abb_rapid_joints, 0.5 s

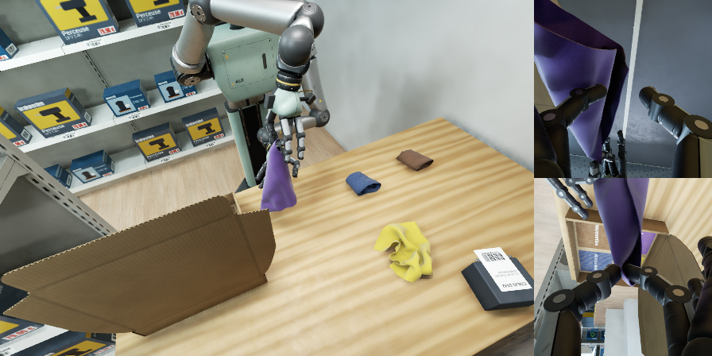R joints 139 -15 -143 62 -83 57 125, 601 -77 384, 9 -33 -94, 96 26 0, 0, tips 0 -10 143, 23 78 145, 0 6 145, -23 77 145. L joints 27 11 -85 107 84 -28 -95, 552 -35 171, 100 -8 0, 8 100 0, 32, tips 0 26 144, 23 -99 132, 0 -24 146, -23 -103 129. Torso joints 734. Base. Camera 1082 -229 805, -65 15 -74, 35 93 -12
T_ROB_R: MoveAbsJ [138.6,-15.4,-142.8,61.9,-82.5,57.3,124.8], vmax, fine, tool0;
T_ROB_R: g_MoveTo 0.0;
T_ROB_R: Set_thumb [0.0,-10.0,143.2];
T_ROB_R: Set_index [23.0,78.0,145.0];
T_ROB_R: Set_middle [0.0,5.5,144.7];
T_ROB_R: Set_ring [-23.0,77.1,144.7];
T_ROB_L: MoveAbsJ [27.0,10.5,-85.5,107.5,83.7,-28.3,-95.4], vmax, fine, tool0;
T_ROB_L: g_MoveTo 32.1;
T_ROB_L: Set_thumb [0.0,25.9,144.5];
T_ROB_L: Set_index [23.0,-99.5,132.0];
T_ROB_L: Set_middle [0.0,-24.0,146.5];
T_ROB_L: Set_ring [-23.0,-102.5,129.0];
Set_torso [734.4];
Set_base [0.0,0.0,0.0];

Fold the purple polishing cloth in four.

T_ROB_R: Set_thumb [0.0,-3.3,140.3];
T_ROB_R: Set_index [23.0,77.9,145.1];
T_ROB_R: Set_middle [0.0,-5.7,138.9];
T_ROB_R: Set_ring [-23.0,77.1,144.6];
T_ROB_L: MoveAbsJ [24.8,12.4,-83.3,109.6,81.5,-27.0,-95.7], vmax, fine, tool0;
T_ROB_L: g_MoveTo 27.9;
T_ROB_L: Set_thumb [0.0,23.9,144.5];
T_ROB_L: Set_index [23.0,-103.0,128.6];
T_ROB_L: Set_middle [0.0,-20.0,145.5];
T_ROB_L: Set_ring [-23.0,-102.3,129.3];
Set_base [0.1,0.2,0.0];
